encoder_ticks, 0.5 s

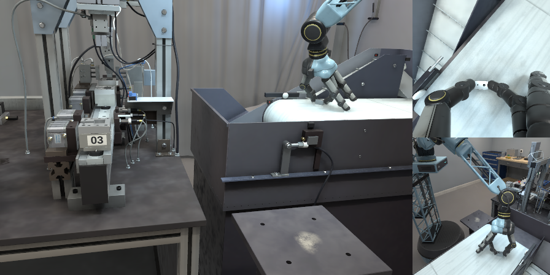R joints 57 72 25 66 -68 46 -172, 643 -698 248, -7 -43 -90, -99 17 0, 25, tips 0 -25 175, 30 110 169, 0 23 178, -30 109 170. Torso joints 680. Camera 370 577 484, 49 -81 -32, -85 -53 4
2693,2872,2329,2798,1279,2574,93,25,0,-25,175,30,110,169,0,23,178,-30,109,170,680

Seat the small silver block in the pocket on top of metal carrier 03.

2701,2826,2343,2834,1288,2592,91,11,0,-19,173,30,101,173,0,12,174,-30,108,170,679
